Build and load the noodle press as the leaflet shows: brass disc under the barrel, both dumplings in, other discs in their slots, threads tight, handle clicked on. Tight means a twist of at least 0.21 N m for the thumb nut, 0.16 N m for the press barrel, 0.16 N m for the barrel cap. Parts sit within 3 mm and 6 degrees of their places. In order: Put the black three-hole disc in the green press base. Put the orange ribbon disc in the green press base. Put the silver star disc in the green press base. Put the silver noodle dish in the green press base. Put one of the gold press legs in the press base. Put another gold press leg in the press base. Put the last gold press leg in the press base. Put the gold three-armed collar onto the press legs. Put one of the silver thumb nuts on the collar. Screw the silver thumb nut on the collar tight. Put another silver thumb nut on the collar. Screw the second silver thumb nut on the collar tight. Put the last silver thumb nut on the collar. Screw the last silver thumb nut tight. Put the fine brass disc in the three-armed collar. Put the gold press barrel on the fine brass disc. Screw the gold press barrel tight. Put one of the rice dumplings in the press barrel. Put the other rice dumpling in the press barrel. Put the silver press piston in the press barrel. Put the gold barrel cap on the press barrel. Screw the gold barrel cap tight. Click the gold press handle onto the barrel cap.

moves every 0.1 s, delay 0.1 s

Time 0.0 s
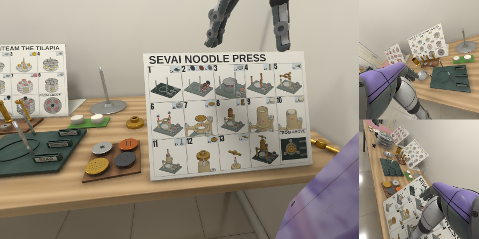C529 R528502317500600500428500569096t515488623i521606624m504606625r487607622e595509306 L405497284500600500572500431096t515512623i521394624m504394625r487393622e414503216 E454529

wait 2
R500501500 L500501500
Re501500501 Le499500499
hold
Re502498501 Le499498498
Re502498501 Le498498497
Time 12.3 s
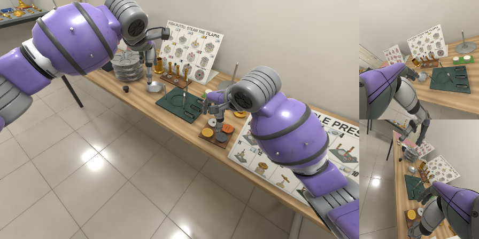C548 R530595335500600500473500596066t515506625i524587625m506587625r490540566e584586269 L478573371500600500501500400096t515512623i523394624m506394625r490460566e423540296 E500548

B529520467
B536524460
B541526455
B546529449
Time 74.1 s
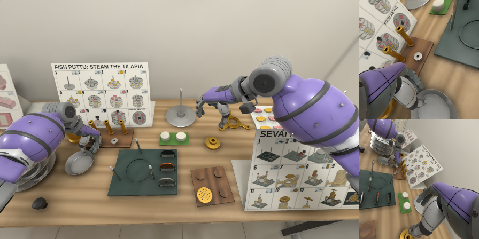C548 R529594335500600500423500564060t515510624i524585625m507585625r490540566e599571273 L408646334475587457458450424017t515470624i524436625m506439625r490460566e410577266 E500548

L500502500m500494501
L500502500499500500500m500493502
Lt500498500i500503500m500498502
Lt500495500i500505500m500501502
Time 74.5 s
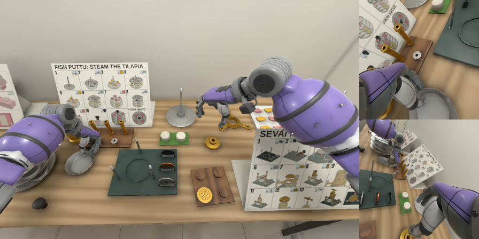C548 R529594335500600500423500564060t515510624i524585625m507585625r490540566e598571273 L408647334475587457458451424017t515470624i524436625m506441623r490460566e409577266 E500548

Li500505500m500502501
Lt500496500i500505500m500503501
Lt500496500i500505500m500504501
Lt500496500i500505500m500504500
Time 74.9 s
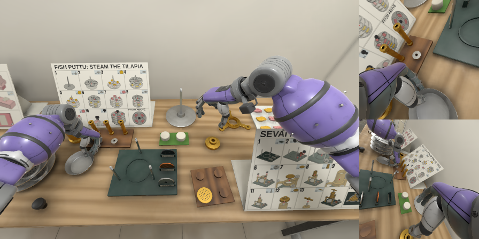C548 R529594335500600500423500564060t515510624i524585625m507585625r490540566e599571273 L408647333475587457458450424007t515465624i524442625m506444625r490460566e410577266 E500548

Lt500496500i500506500m500505500
Lt500496500
Lt500499499i500502499m500501499
Lt501488496i498505498m500505497r500500499
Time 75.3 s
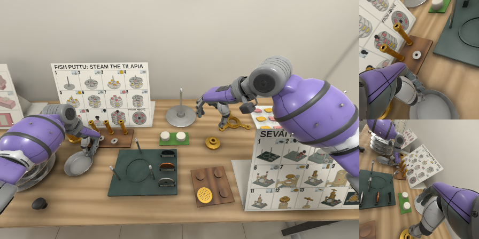C548 R529594335500600500423500564060t515510624i524585625m507585625r490540566e599571273 L408647333475587456458450425000t515462624i524448626m506448625r490460566e410577266 E500548

Lt502478490i497509495m499509494r500500497
Lt503473487i496513494m499512493
Lr500500497
L500498500t503475488i497514494m498513493r500500497
L500490500r500500497
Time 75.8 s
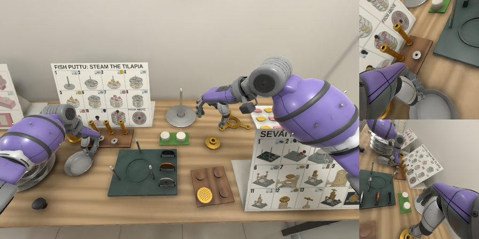C548 R529594335500600500423500564060t515510624i524585625m507585625r490540566e599571273 L408647333475587456458450425000t516459624i522448625m509448625r490460563e410577266 E500548

L500480500r500500497
L504469500500497500500
L509462499499493500500t502475488m503510495r500499497
L515458498499488500500
